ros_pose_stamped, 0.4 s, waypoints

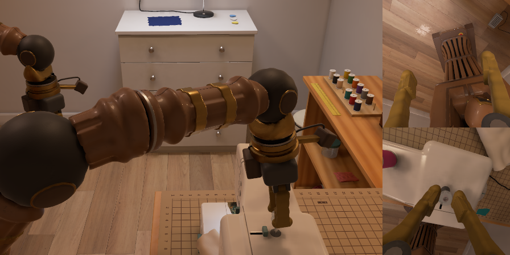R 457 -505 335, 12 -12 -98, -70 -71 0, 19. L 357 36 281, 0 0 -100, 0 -100 0, 100. Camera 8 -739 777, 62 60 -51, 69 -72 0
right_pose: {position: {x: 0.4570, y: -0.5047, z: 0.3351}, orientation: {x: 0.921, y: -0.379, z: 0.081, w: 0.033}}
right_gripper: {position: 0.0187}
left_pose: {position: {x: 0.3573, y: 0.0357, z: 0.2808}, orientation: {x: -1.000, y: -0.001, z: 0.000, w: 0.002}}
left_gripper: {position: 0.1000}

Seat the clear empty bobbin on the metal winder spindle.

right_pose: {position: {x: 0.4568, y: -0.5048, z: 0.3297}, orientation: {x: 0.921, y: -0.379, z: 0.080, w: 0.033}}
right_gripper: {position: 0.0101}
left_pose: {position: {x: 0.3578, y: 0.0359, z: 0.2816}, orientation: {x: -1.000, y: -0.001, z: -0.001, w: 0.001}}
